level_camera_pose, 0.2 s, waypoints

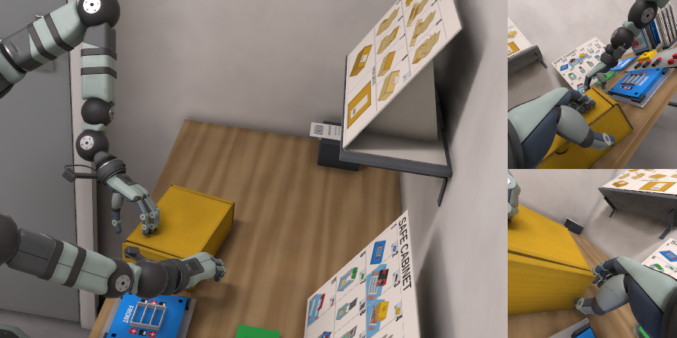R -9 990 1106, 11 87 49, 80 -37 47, 40, tips 13 13 105, 17 66 105, 3 66 105, -11 67 102. L -157 952 1196, 15 88 -45, -86 34 38, 60, tips 13 -3 105, 18 -75 105, 3 -78 105, -10 -79 102. Base. Camera 1812, 6 54 84, 99 -10 0
R498747527511587549580463547040t500500500i500500500m500500500r500500500 L461738549515588455414534538060t500500500i500500500m500500500r500500500 B500500500

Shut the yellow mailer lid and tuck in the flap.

R498747527511586549580463547039i501500500m500499500 L461738549515588455414534538058t500501500i500499500m500504500r500505501
